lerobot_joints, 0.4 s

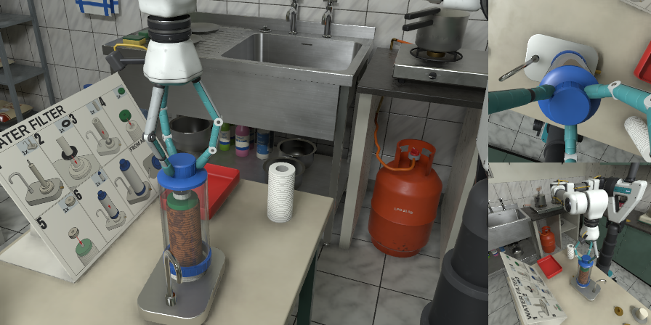R joints 91 10 -86 78 -90 94 -10, 512 104 255, 0 0 -100, -21 -98 0, 40, tips 0 -25 198, 21 13 199, -24 16 199. Torso joints 486. Camera 229 685 618, 25 -83 -49, -96 -29 0
{"j1.pos": 90.9, "j2.pos": 9.7, "j3.pos": -86.1, "j4.pos": 77.7, "j5.pos": -90.5, "j6.pos": 94.1, "j7.pos": -9.7, "grip.pos": 23, "thumb_x.pos": 0.0, "thumb_y.pos": -25.1, "thumb_z.pos": 198.2, "index_x.pos": 21.1, "index_y.pos": 13.3, "index_z.pos": 198.7, "middle_x.pos": -24.3, "middle_y.pos": 15.9, "middle_z.pos": 199.0, "t1.pos": 485.9}

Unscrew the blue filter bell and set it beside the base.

{"j1.pos": 92.6, "j2.pos": 9.6, "j3.pos": -85.1, "j4.pos": 77.3, "j5.pos": -89.2, "j6.pos": 95.7, "j7.pos": -9.8, "grip.pos": 21, "thumb_x.pos": 0.0, "thumb_y.pos": 13.6, "thumb_z.pos": 182.4, "index_x.pos": -27.8, "index_y.pos": -13.8, "index_z.pos": 172.7, "middle_x.pos": 25.8, "middle_y.pos": -16.0, "middle_z.pos": 172.0, "t1.pos": 486.0}
